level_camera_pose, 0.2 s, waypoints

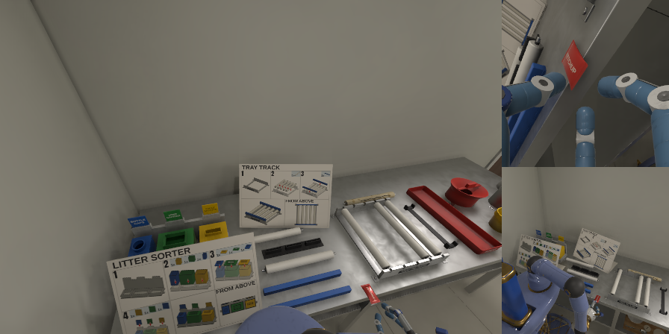R 448 817 250, -21 35 91, 8 94 -34, 30, tips 0 -28 145, 18 11 144, -18 10 145. Base. Camera 827, 0 61 79, 100 0 0
R612704313479535591508594466030t500500500i500500500m500500500 B500500500

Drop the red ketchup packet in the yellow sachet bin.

R612704313479535591508594466018t500509497i492495496m509495496
